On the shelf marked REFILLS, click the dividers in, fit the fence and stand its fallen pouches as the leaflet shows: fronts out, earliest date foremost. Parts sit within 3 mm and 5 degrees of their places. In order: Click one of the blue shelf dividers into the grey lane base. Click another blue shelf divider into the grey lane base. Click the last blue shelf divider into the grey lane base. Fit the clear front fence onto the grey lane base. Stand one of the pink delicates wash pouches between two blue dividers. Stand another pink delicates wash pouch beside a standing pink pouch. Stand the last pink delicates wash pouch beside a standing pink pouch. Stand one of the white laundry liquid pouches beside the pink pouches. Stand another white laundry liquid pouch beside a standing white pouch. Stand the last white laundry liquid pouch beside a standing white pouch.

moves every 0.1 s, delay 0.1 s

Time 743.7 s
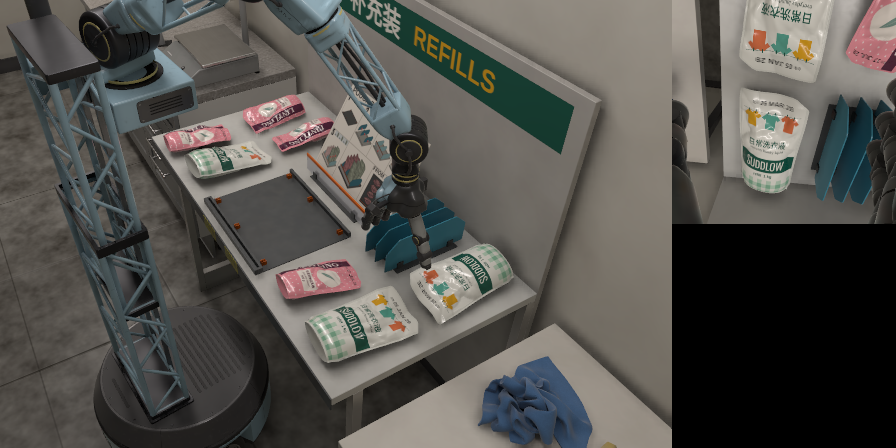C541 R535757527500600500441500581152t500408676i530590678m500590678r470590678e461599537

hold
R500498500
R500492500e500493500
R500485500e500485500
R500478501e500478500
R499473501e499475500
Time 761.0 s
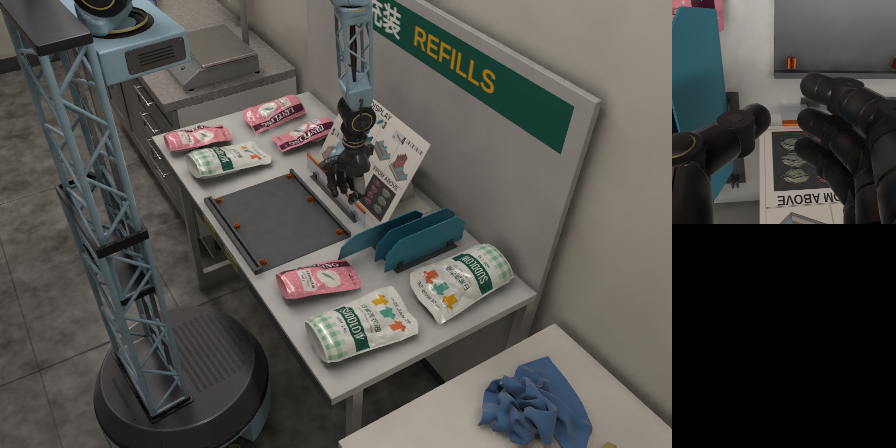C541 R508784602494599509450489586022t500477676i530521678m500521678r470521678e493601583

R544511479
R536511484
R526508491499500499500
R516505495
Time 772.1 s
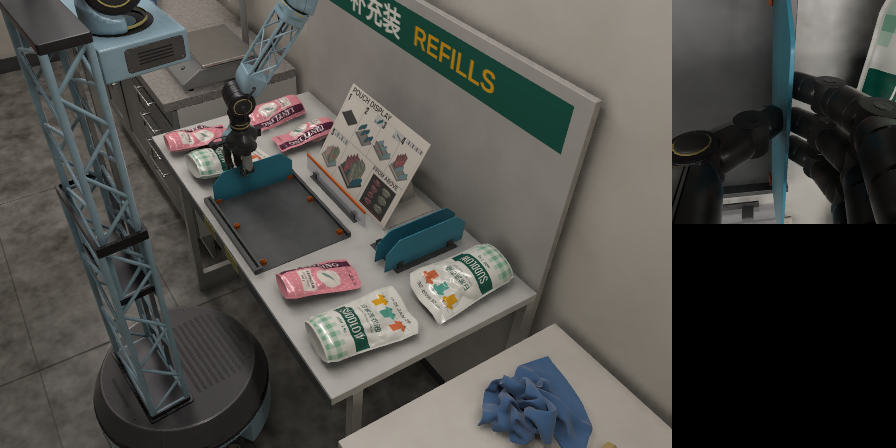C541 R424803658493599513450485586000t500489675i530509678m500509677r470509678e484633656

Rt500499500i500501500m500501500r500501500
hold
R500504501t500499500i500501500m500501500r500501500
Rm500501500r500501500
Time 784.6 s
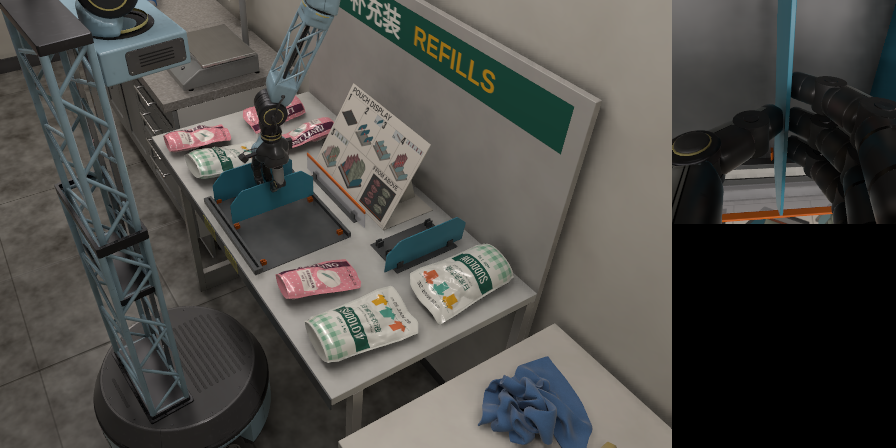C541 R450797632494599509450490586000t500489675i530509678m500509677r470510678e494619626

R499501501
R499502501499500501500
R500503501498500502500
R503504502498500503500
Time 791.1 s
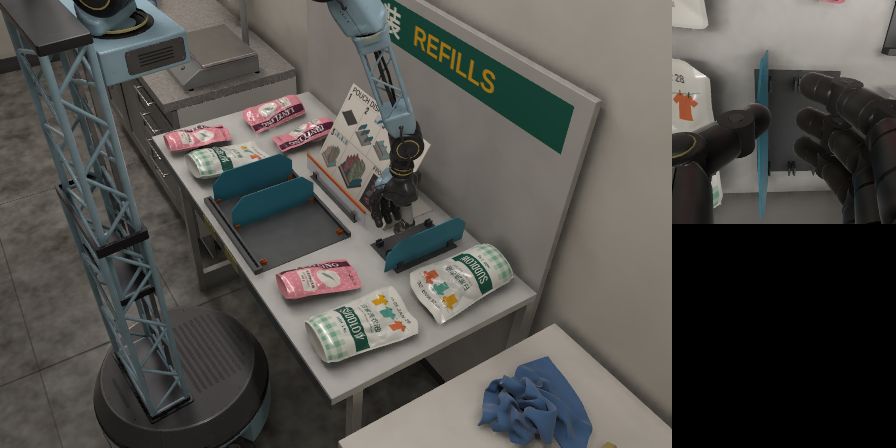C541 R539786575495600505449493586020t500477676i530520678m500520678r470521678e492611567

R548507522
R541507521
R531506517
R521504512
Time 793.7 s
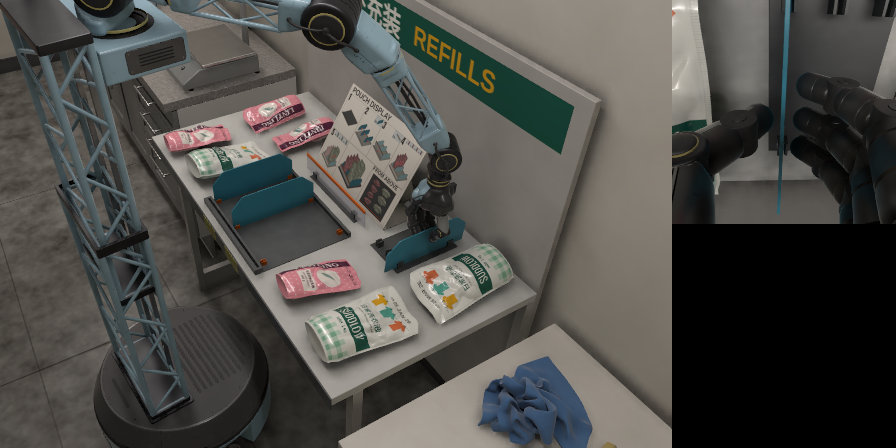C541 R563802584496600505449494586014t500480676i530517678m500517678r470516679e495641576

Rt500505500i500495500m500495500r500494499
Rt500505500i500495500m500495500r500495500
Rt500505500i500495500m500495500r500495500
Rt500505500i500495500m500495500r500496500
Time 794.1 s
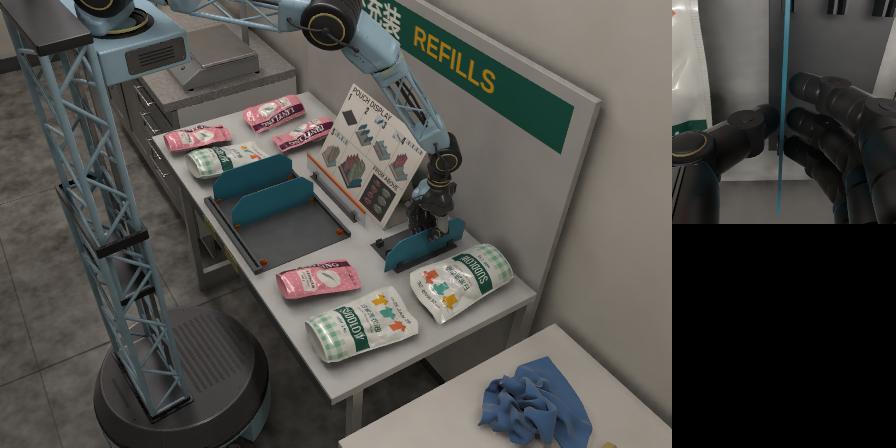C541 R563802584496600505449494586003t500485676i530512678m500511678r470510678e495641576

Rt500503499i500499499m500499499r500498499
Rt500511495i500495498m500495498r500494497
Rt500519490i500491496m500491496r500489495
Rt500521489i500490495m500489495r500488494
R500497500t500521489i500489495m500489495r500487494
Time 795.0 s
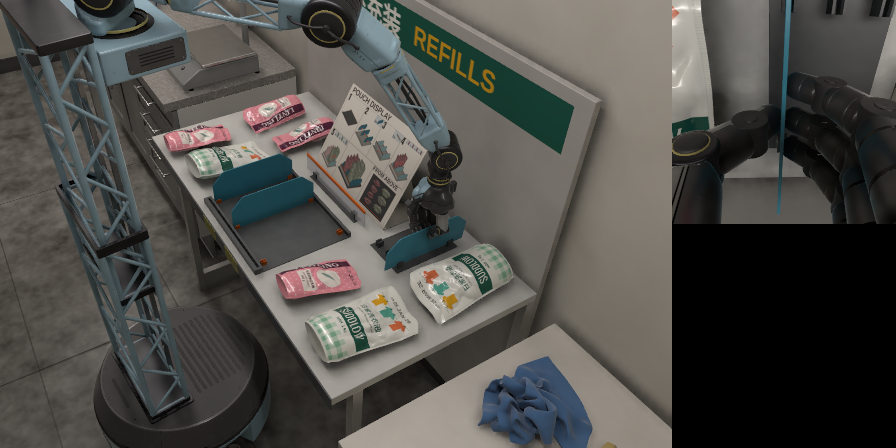C541 R563800584496600505449494586000t500488675i530509677m500509677r470509678e495639575

R500474500
R497467498
R491460495
R478463488501500501500
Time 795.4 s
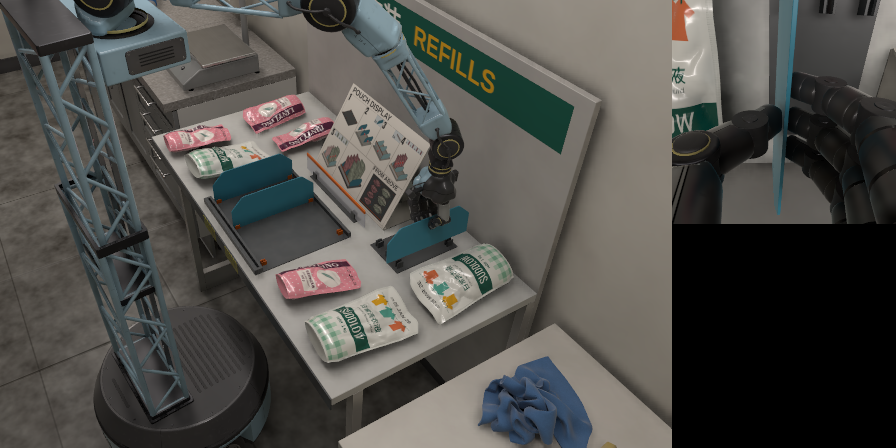C541 R563790584496600505449494586000t500488675i530509678m500509677r470508678e495628575

R462477482e492460481
R451491477e491468478
R449496477501500501500e491474478
R449498477502500501500e490478477
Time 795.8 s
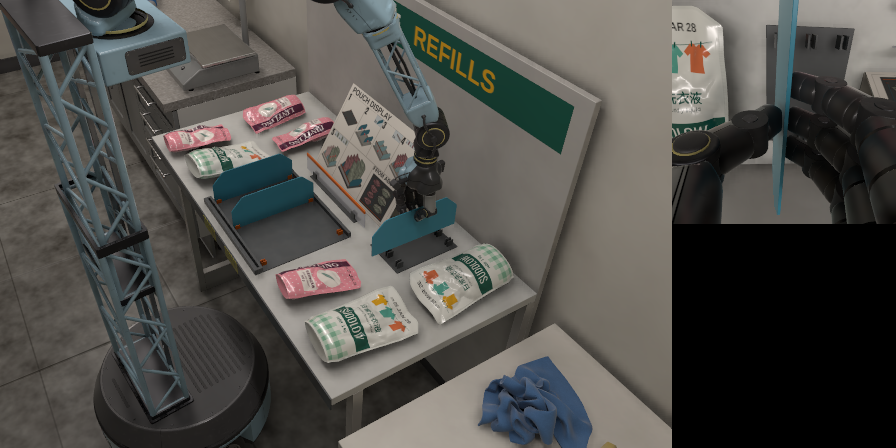C541 R549780577496600505449493586000t500488675i530509678m500509677r470508678e492611568

R447500477e489482477
R445501479501500502500e489484478
R445500483e490485480
R445501489501500502500e492487485
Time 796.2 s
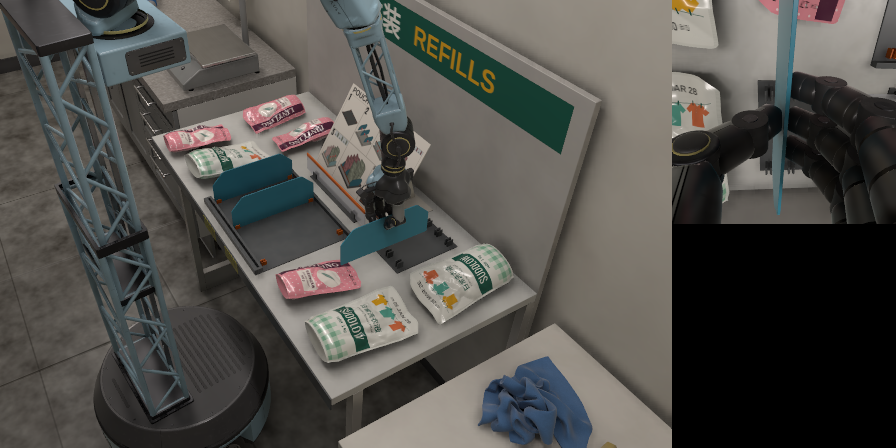C541 R528780569496600507449492586000t500488675i530509678m500509677r470508678e488603559

R444501497
R444502506501500501500
R445501515501499501500
R448502523501500502500
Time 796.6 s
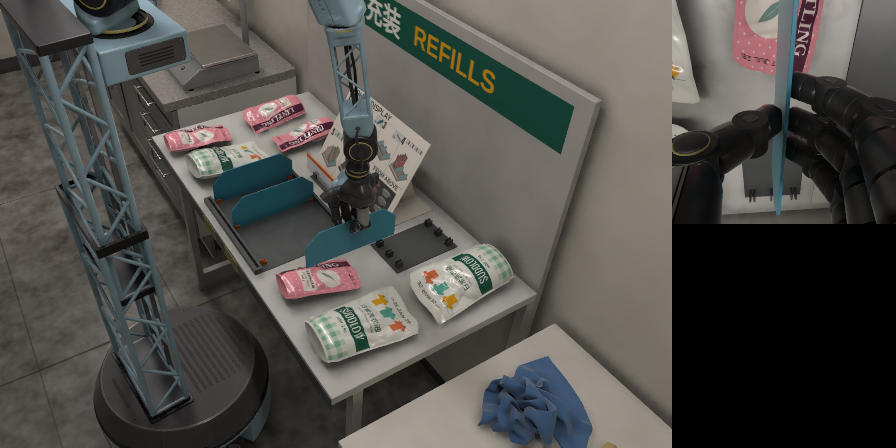C541 R505780567495599509450490586000t500488675i530509678m500509677r470508678e485598556

R452503530501500502500
R456505536
R457506538
R462512535
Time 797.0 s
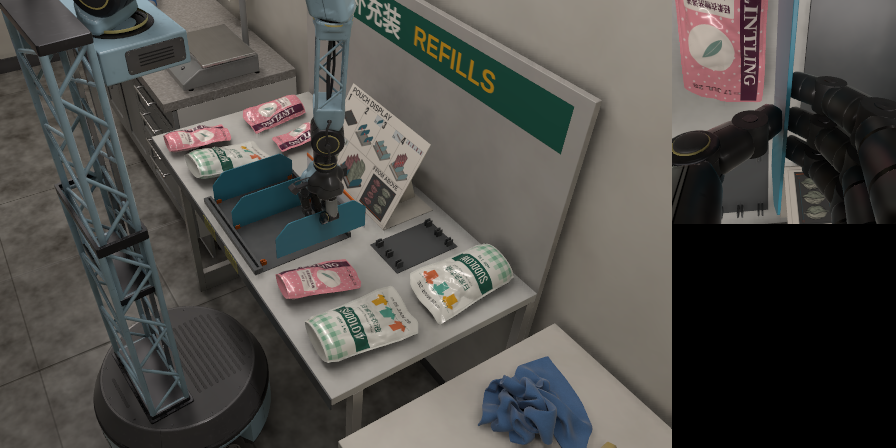C541 R486781579493599510450488586000t500488675i530509678m500509677r470508678e488597564

R470521528
R480527518
R489526510e507529509
R496520504
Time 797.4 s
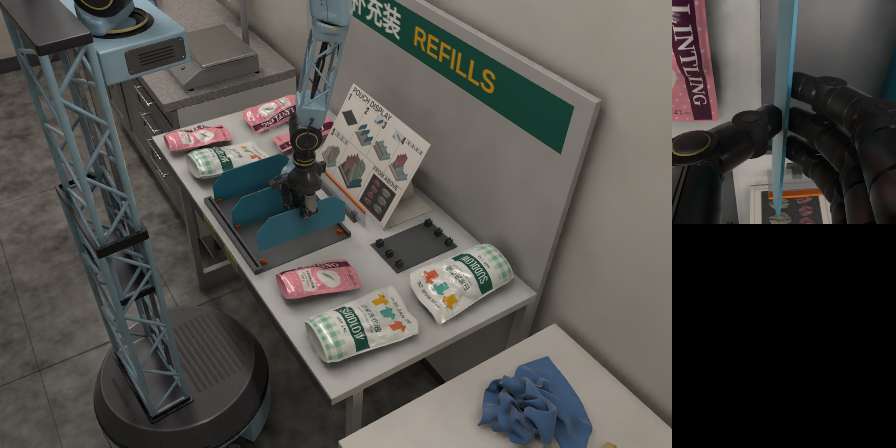C541 R473789591493599510450488586000t500488675i530509678m500509677r470508678e493605577

R498514501
R499508501
R500504501
hold
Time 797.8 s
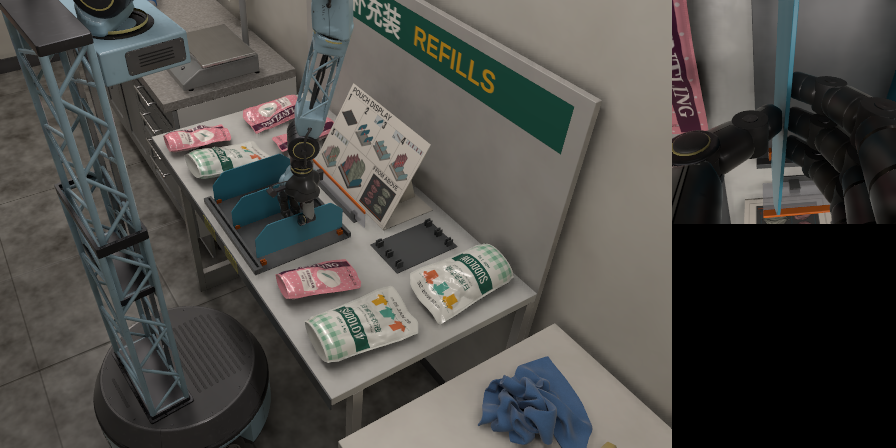C541 R472796592493599510449488585000t500488675i530509678m500509677r470508678e494612577

hold
hold
R500501500499499500500
R501503501499498500500
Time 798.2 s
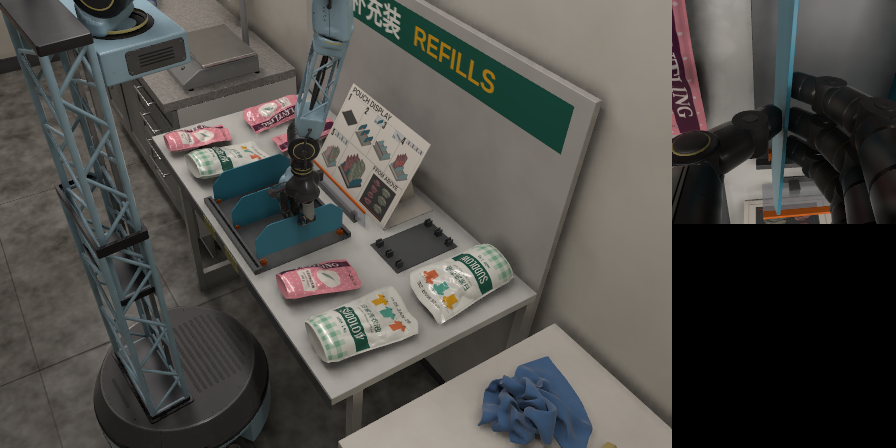C541 R472796592493599510449488585000t500488675i530509678m500509677r470508678e494613577

R502505502498499501500
R503505502498500503500
R504504503498500502500
R505502503
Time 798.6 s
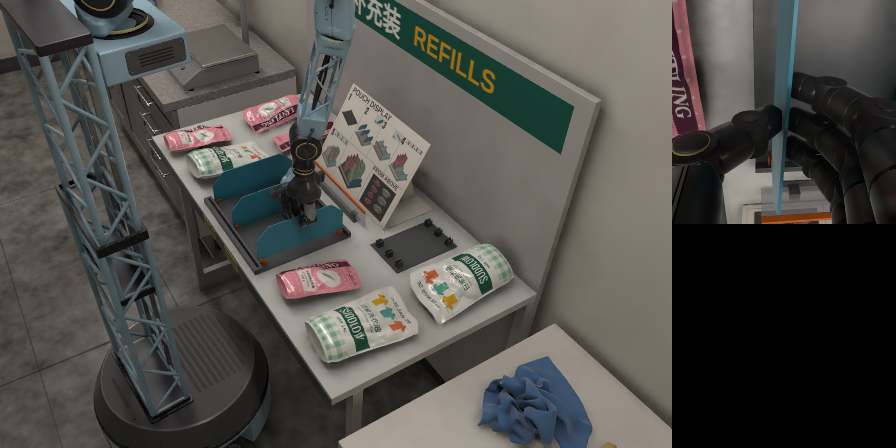C541 R473798593491599508449489585000t500488675i530509678m500509677r470508678e495614582

R503501503
R502501502
R500501499501500499500
R498502498502500498500
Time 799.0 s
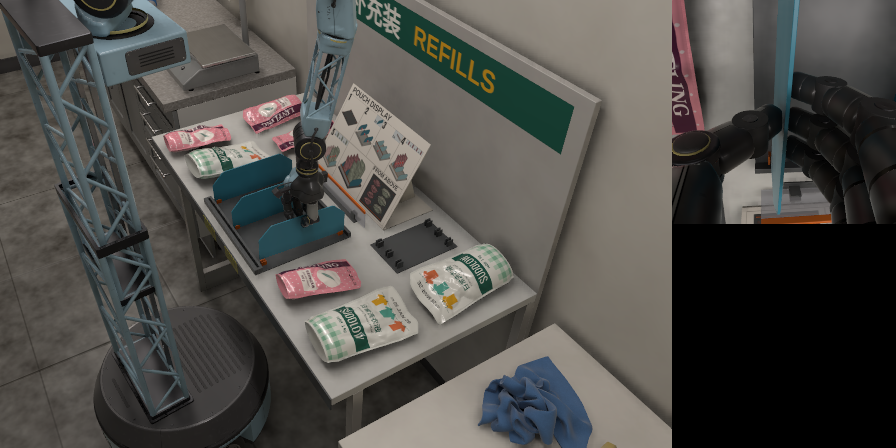C541 R474799594490599507448489585000t500488675i530509678m500509677r470508678e496615584

R497503498502500497500
R497504500
R497505500
R499507499500500499500t500519490i500489495r500487493
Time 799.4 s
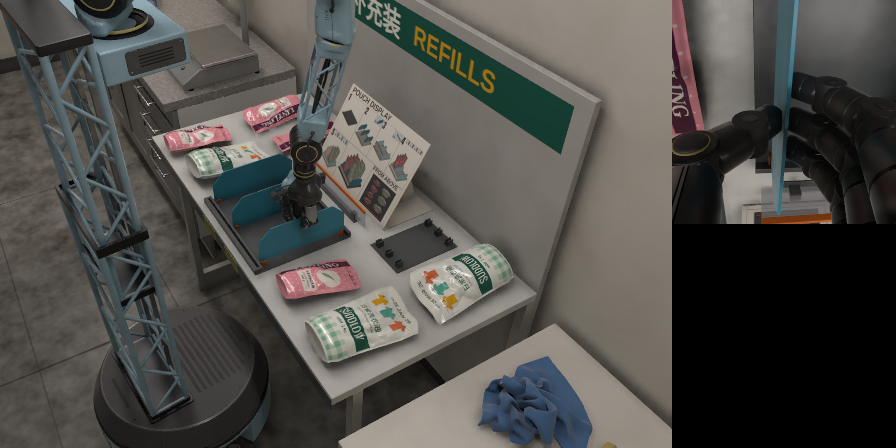C541 R473800593493599509448489585000t500488675i530509678m500509677r470508678e495616581

R499507498
R500507498
R501504498
R501503498
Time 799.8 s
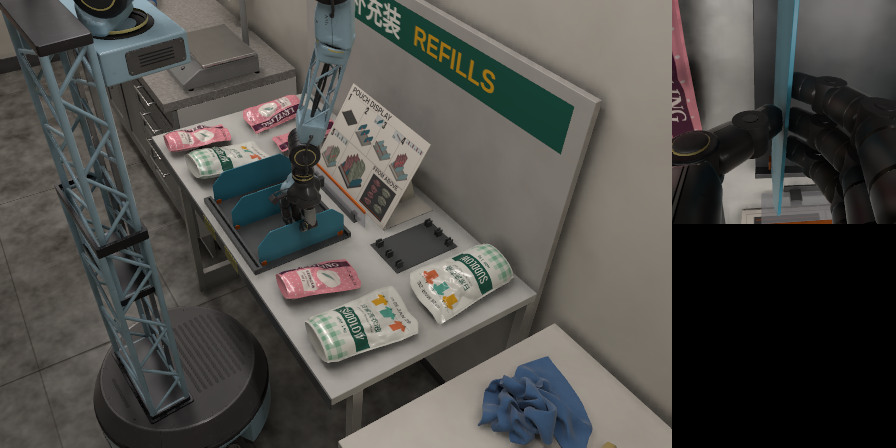C541 R473802592494599509448489585000t500489675i530509677m500509677r470508677e496619581

R500503501
R498503503
R499503502
R499503501
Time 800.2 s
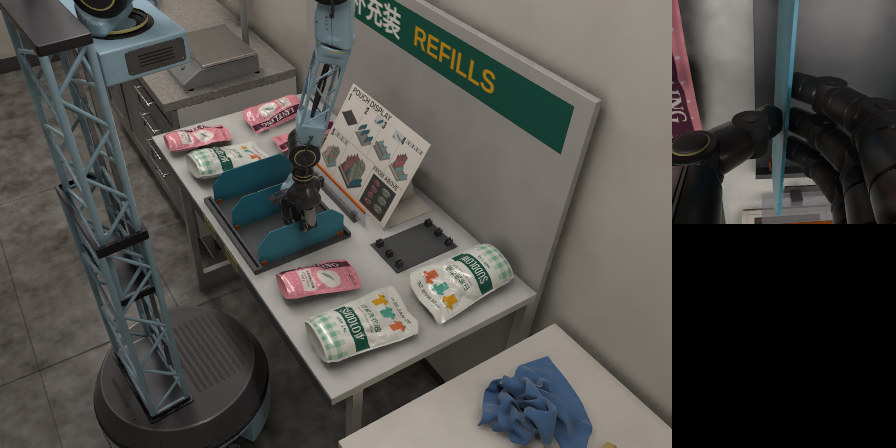C541 R473802592494599509448490585000t500488675i530509677m500509677r470508677e496619581

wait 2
Rt500510496i500494498m500495498r500494498
Rt500499500i500499500m500499500r500499500
Ri500501500m500501500r500501500
hold
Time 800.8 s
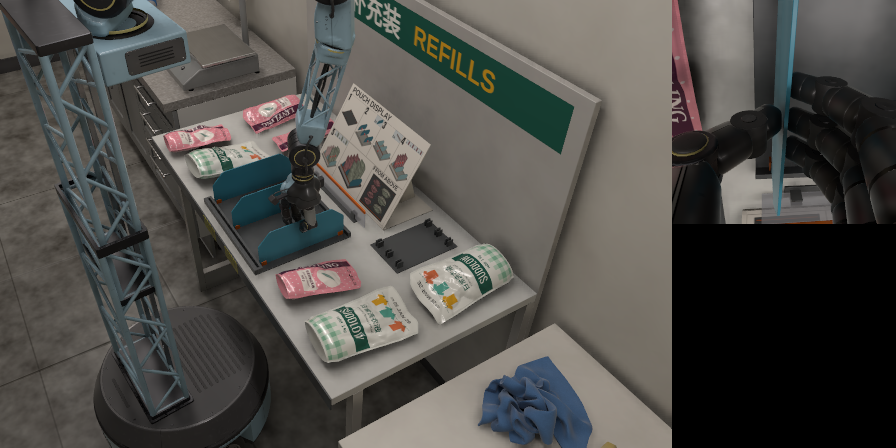C541 R473802593494599509448490585000t500487675i530509678m500509677r470509677e496619581

Rt500500499i500501500m500501500r500501500
Rt500499500i500501500m500501500r500501500
Rt500495500i500506500m500506500r500506500
Rt500490501i500509500m500509500r500510500
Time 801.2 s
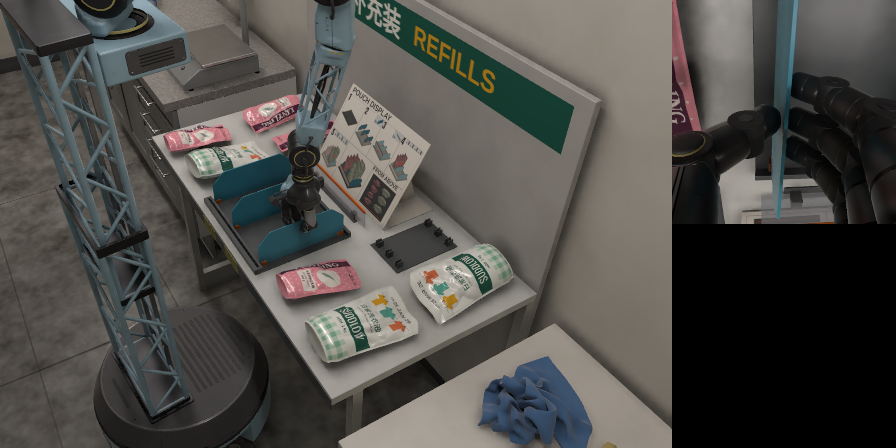C541 R473803593494599509448490585002t500485675i530511678m500511677r470510677e496620581

R500500500t500489501m500508501
Rt500495501m500505501
Ri500502500
Rt500501500
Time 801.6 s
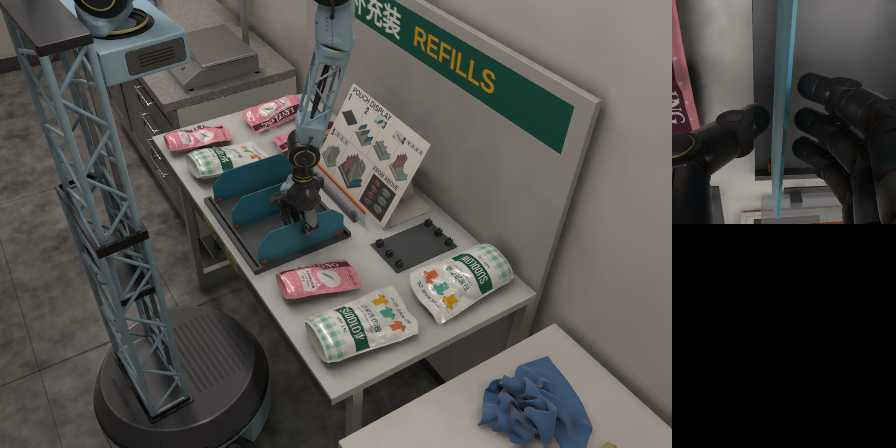C541 R473803593494599509448490585020t500477676i530520678m500520678r470520678e496620581

Rm500501500
hold
R500497500
R500493500
R500483500
R500471501
R502468502500504500500
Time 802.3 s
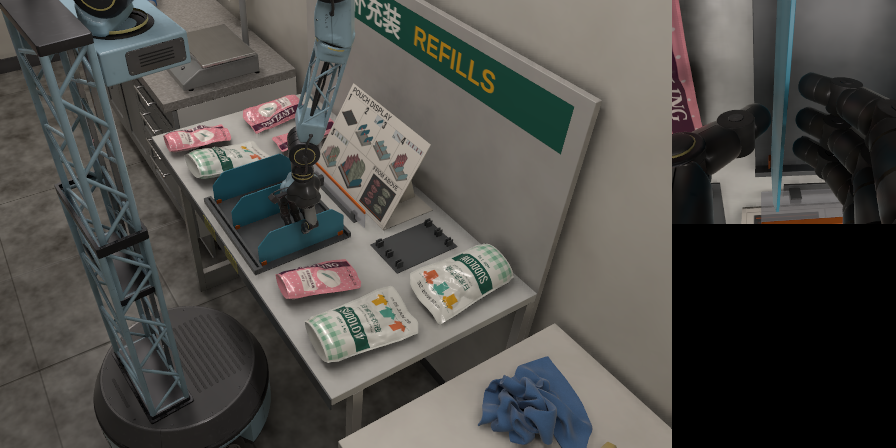C541 R473800593494599509448489585020t500477676i530520678m500520678r470520678e496617581

R502476504500511500500
R502485505500518501500
R504489507500520501500
R507491512500520500500
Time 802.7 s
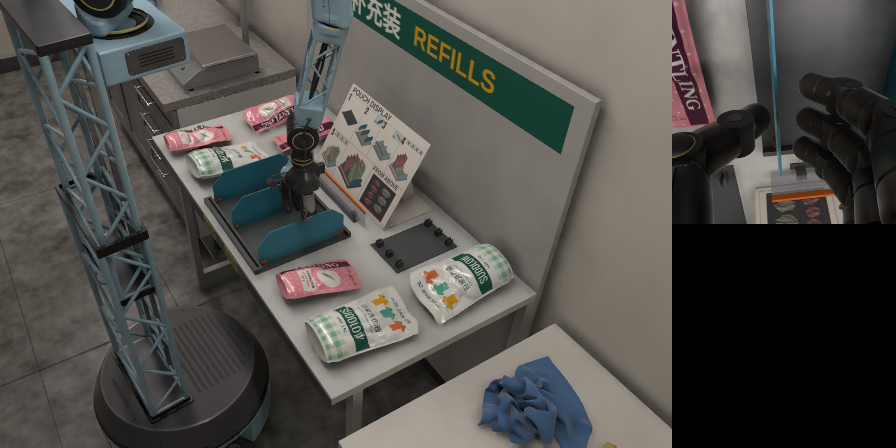C541 R473790594495599509460490591020t500477676i530520678m500520678r470520678e494606580

R510494518500520500500e500494503
R513496525500520500500r500501501e501497510
R517498530500520500500e502497518
R519499532499520500500e502499524
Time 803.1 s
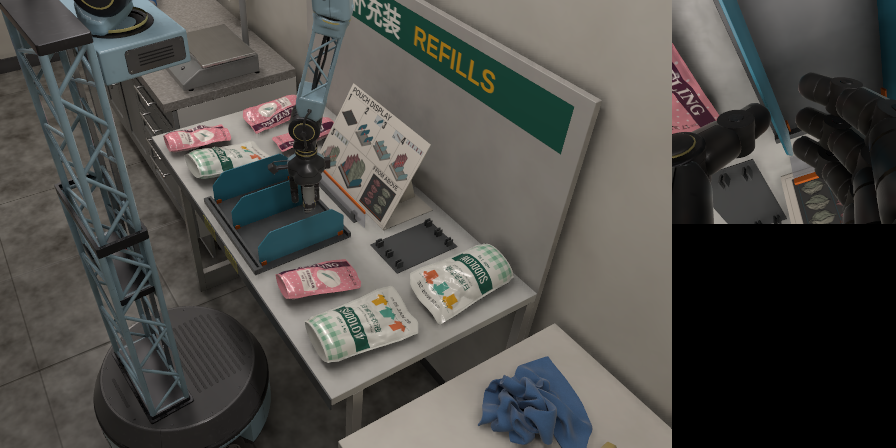C541 R478787601498599510487490599020t500477676i530520678m500520678r470520678e494603582

R521499534499520500500e502498527
R519499533500520500500e501499528
R518500533500520500500e501500529
R516501531500520500500
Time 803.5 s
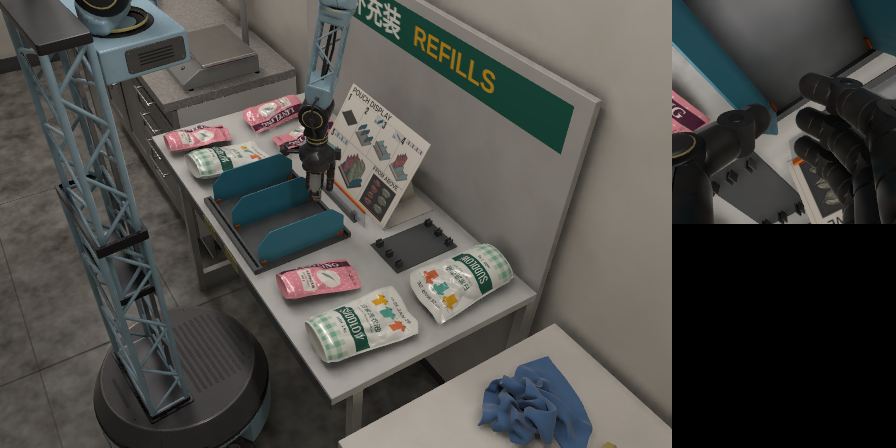C541 R486787614500600509516491598020t500477676i530520678m500520678r470521678e494603592

R514502528500520500500
R512505524500520500500
R511505523499520500500
R510506521499520500500
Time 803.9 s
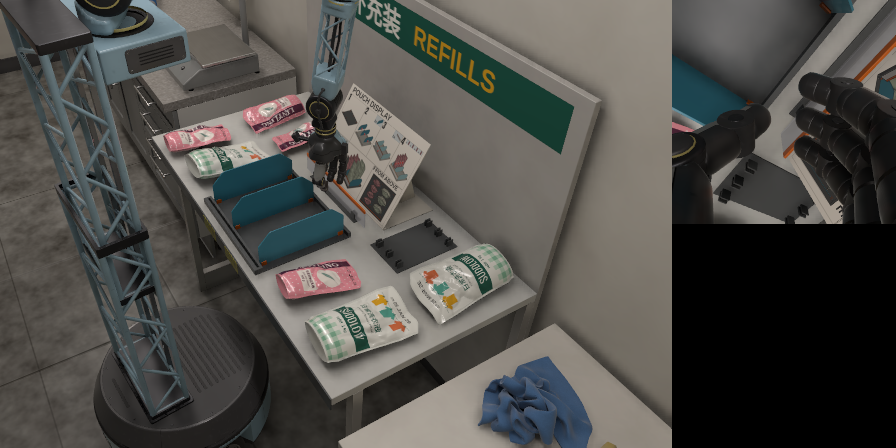C541 R492788625502600509543491590020t500477676i530520678m500520678r470521678e495604602

R508506520500520500500
R507507517500520500500
R507506514500520500500
R506507514499520500500
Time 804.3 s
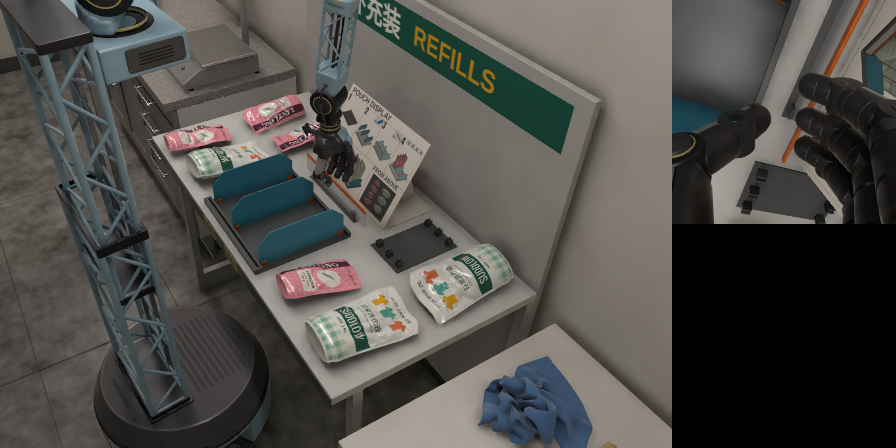C541 R496790633504600507567492574020t500477676i530520678m500520678r470521678e495606611

R505507515499520499500
R505511517500516499500
R508516520500509500500
R508517519500504500500
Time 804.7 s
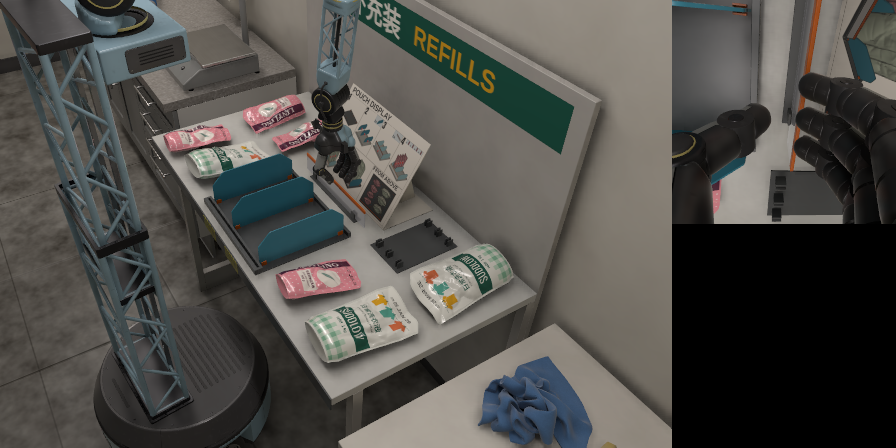C541 R499794639506600505584492553020t500477676i530520678m500520678r470521678e495610617

R505514517
R502508509
R501504502
hold
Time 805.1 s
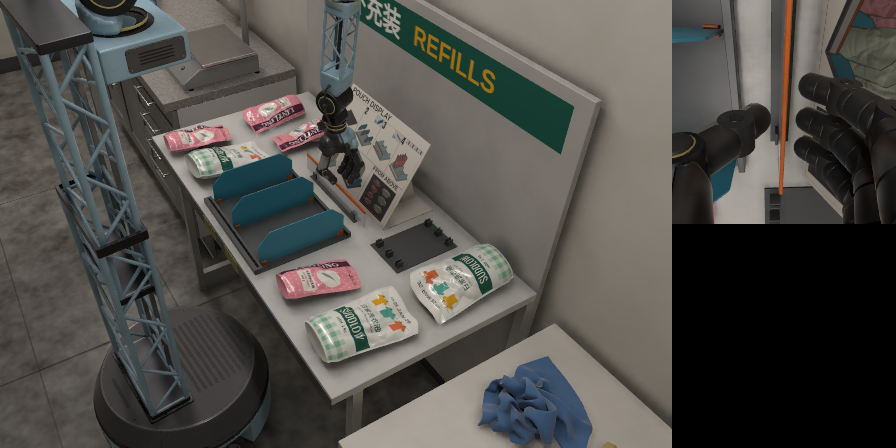C541 R501799645506600504586493550020t500477676i530520678m500520678r470521678e494615626

hold
hold
R500504501
R500509501e502510496
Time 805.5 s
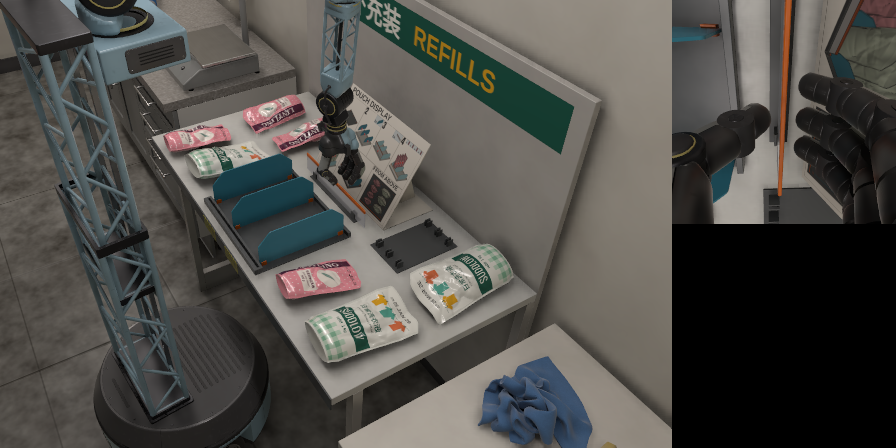C541 R501800645506600504586492550020t500477676i530520678m500520678r470521678e494616626

R500518501
R501523501
R500523501
R501517501
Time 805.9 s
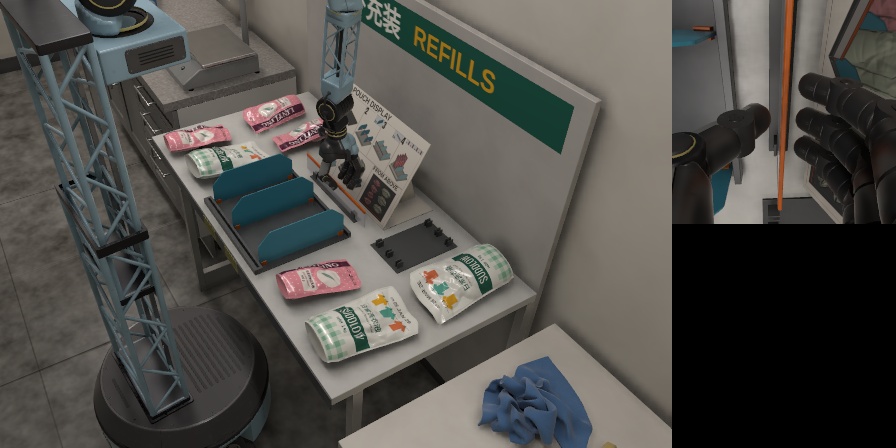C541 R501806646506600504586493551020t500477676i530520678m500520678r470521678e495622625

R501512501
R500509500
R500506501
hold
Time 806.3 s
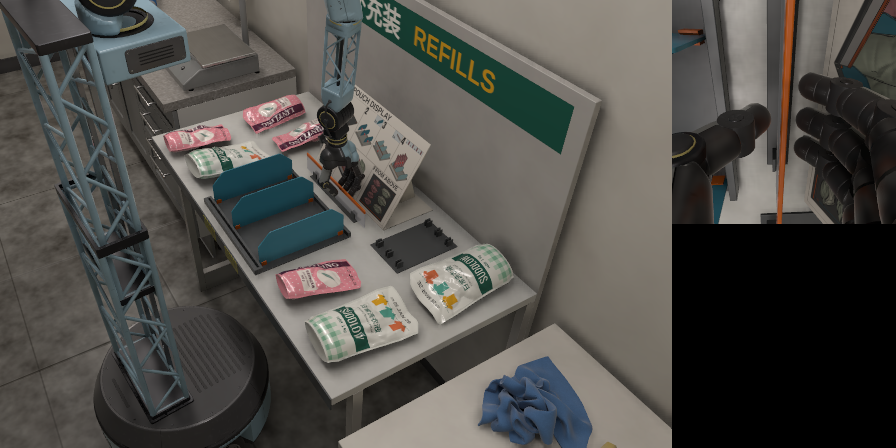C541 R502812646506600504586493551020t500477676i530520678m500520678r470521678e495628626

R500500500
hold
hold
Rt500503500i500498501m500496500r500496500
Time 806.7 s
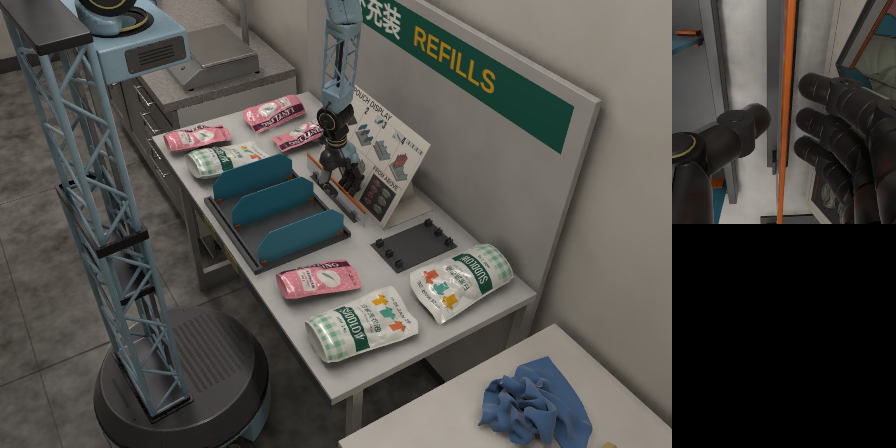C541 R502813646506600504586492550020t500477676i530520678m500520678r470521678e495629626

Rt500505500i500496501m500495500r500494500
Ri500496500m500495500r500494500
Rt500505500i500494500m500494500r500494500
Rt500505500i500494500m500495500r500494500
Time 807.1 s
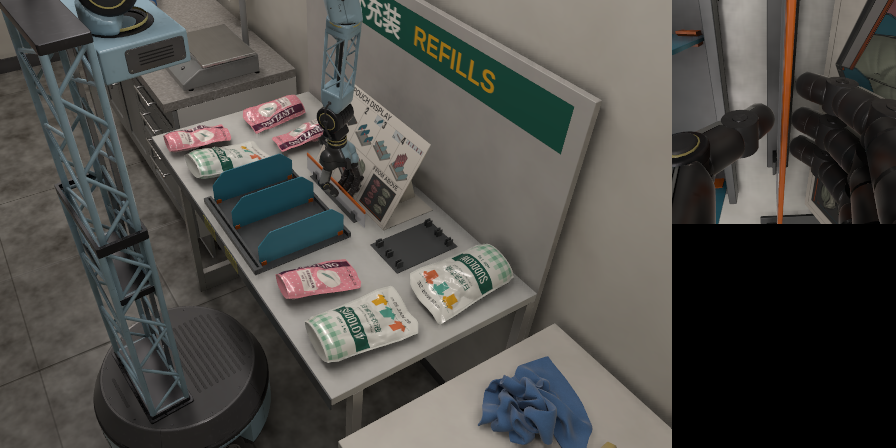C541 R502813646506600504586492550012t500480676i530517678m500516678r470516679e495629626

Rt500505500i500495500m500494500r500494499
Rt500505500i500494499m500494499r500494499
Rt500505500i500495500m500495500
Rt500503498i500498499m500498499r500498499
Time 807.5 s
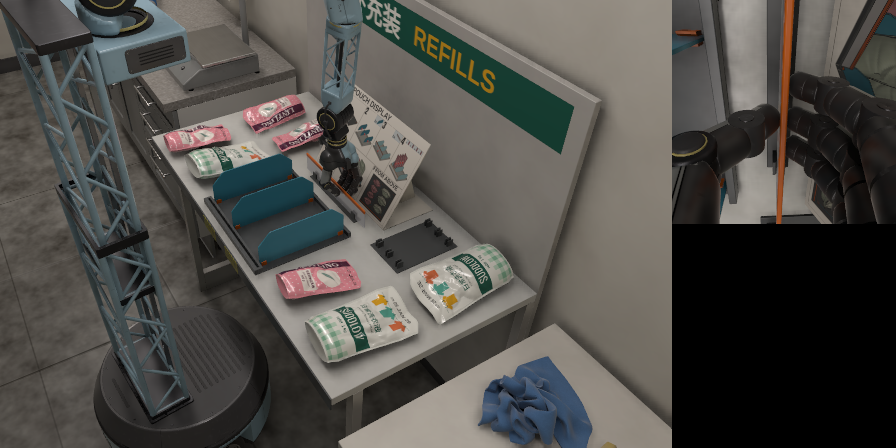C541 R502813646506600504586492550001t500485676i530510678m500510678r470510678e495629626

Rt500511494i500495497m500494497r500494497
Rt500519490i500491495m500490495r500490495
Rt500521489i500490495m500489495r500489495
R500497500r500489495
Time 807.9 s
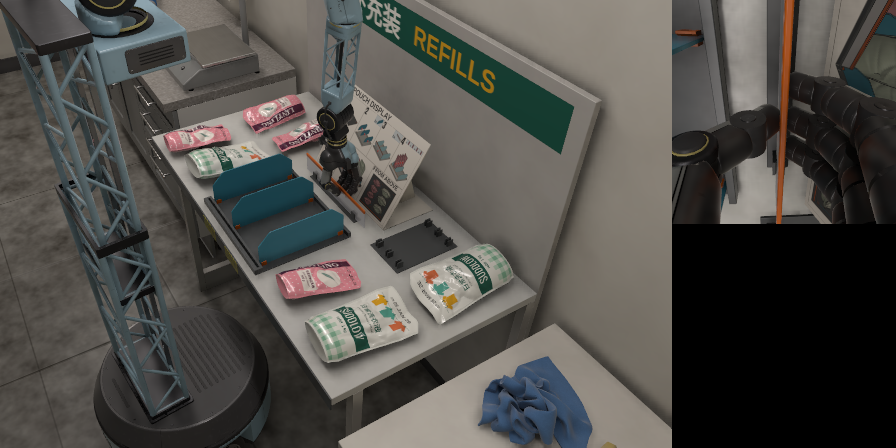C541 R502813646506600504586492551000t500487675i530508677m500508678r470508678e495629626

R500493500t500520490
R500489500
R500485500i500491496
R500480500
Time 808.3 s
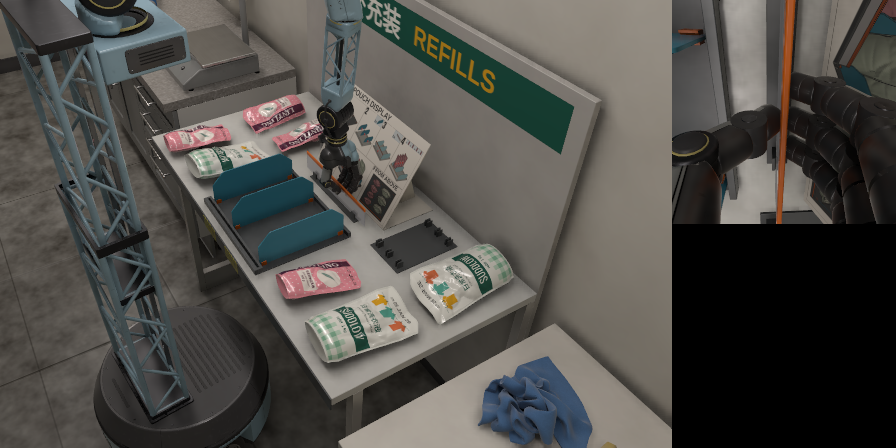C541 R502810646506600504586492551000t500488675i530508677m500508678r470508677e495627626

R500473500
R501463501
R500454501
R495450497
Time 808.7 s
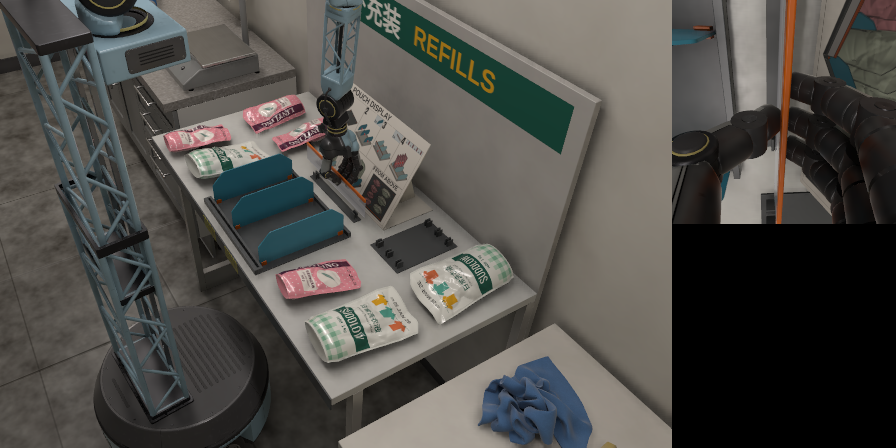C541 R502800646507600505586492551000t500488675i530508677m500508678r470508677e494616626

R485452491500500500500e495454480
R472463483e500467460
R461479475501500500500e505486447
R453492470e507502443
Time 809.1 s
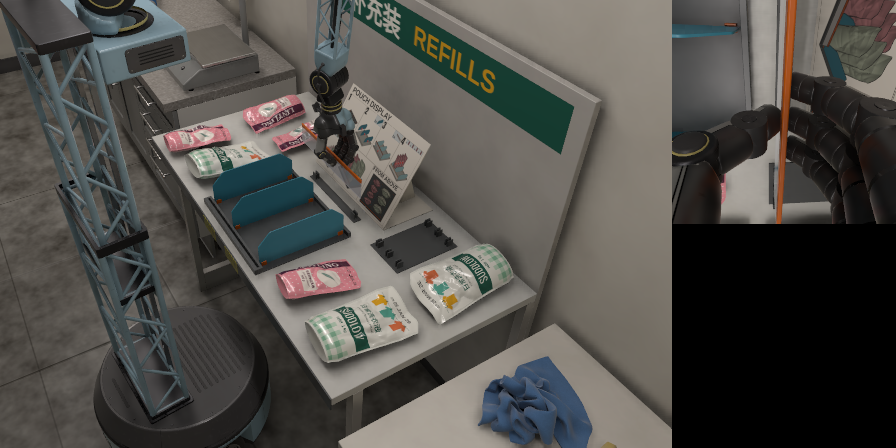C541 R497781643507600505586491550000t500488675i530508677m500508678r470508677e492598618

R450497469e507511441
R449499469500500500500
R449500470
R449500470501500500500e501522450
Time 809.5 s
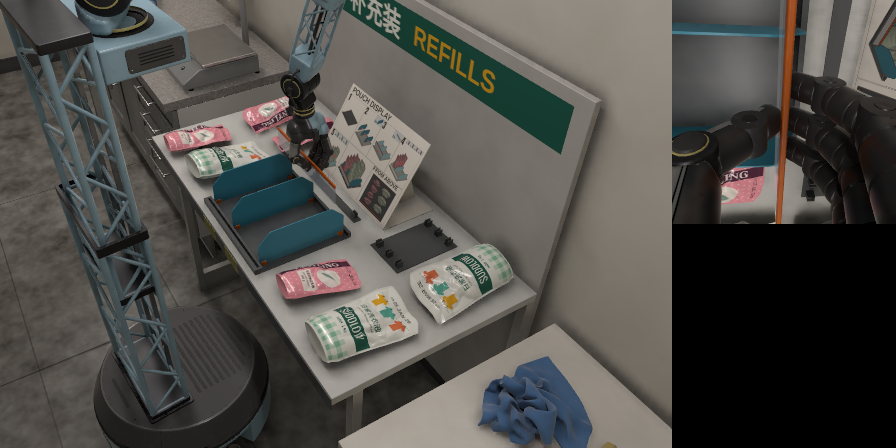C541 R477779631508600505586491551000t500488675i530508677m500508678r470508677e494601596

R450500471e499524450
R451501469e498525452
R452501468500500500500e496527456
R452501468e494529456
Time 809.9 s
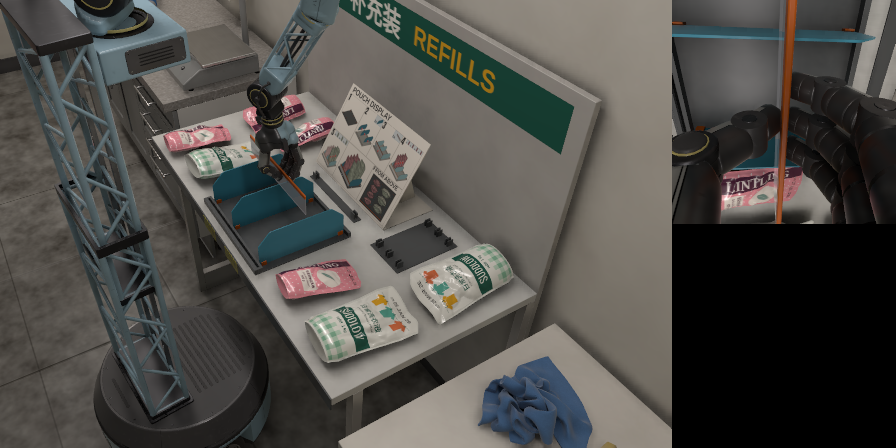C541 R456779620508599506586490550000t500488675i530508677m500508678r470508677e494610576

R451501469
R451502470500500499500
R452506472
R460519476
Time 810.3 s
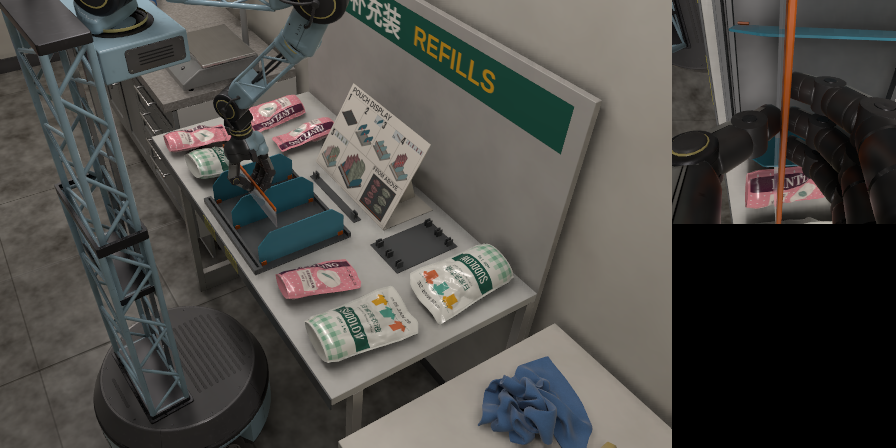C541 R437779607509599506586489551000t500488675i530508677m500508678r470508677e491622560

R473536483e489553473
R486545491
R494544496
R499536499
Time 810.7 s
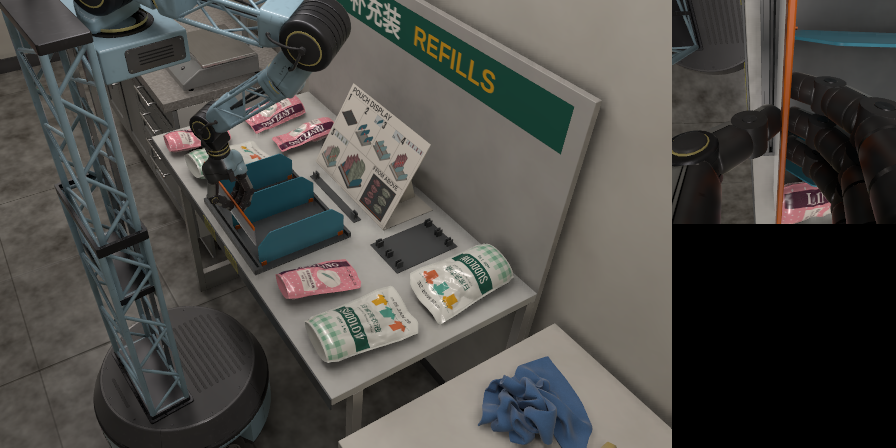C541 R424792600510599506586489550000t500488675i530508677m500508678r470508677e487642549

R501527500e496523499
R501519500e497515497
R500514499e497511498
R501509500e499506500
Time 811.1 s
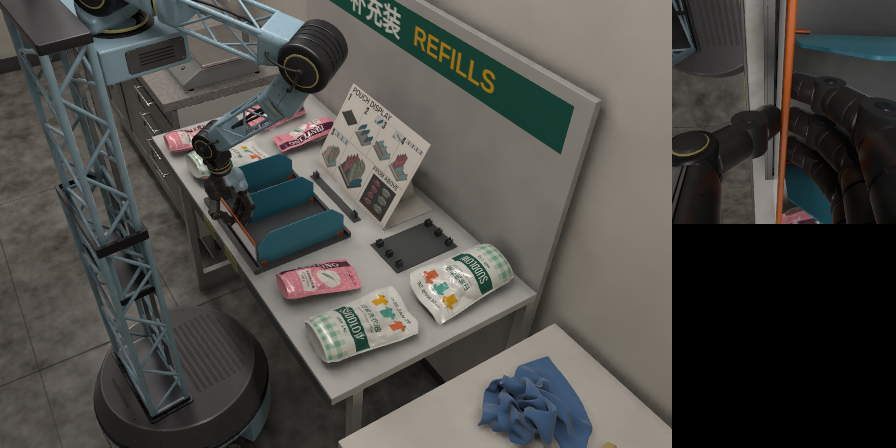C541 R424804600509599506586489550000t500488675i530508677m500508678r470508677e485653550

Re499503499
hold
R500499499501500500500
hold
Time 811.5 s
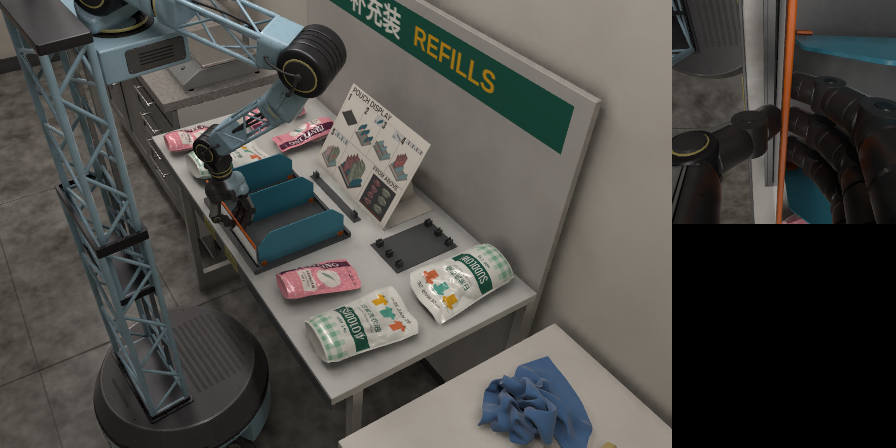C541 R424806600509599506586489551000t500488675i530508677m500508678r470508677e485655550

Ri500490496m500488495
hold
R499503501
R498506502500499500500
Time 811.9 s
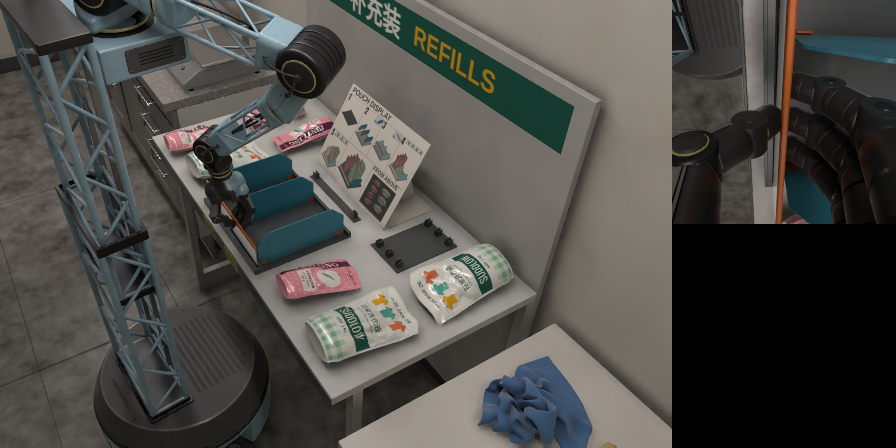C541 R425806600509599507586488550000t500488675i530508677m500508678r470508677e484655549

R498507501
R499506500
R500505500
R500504500
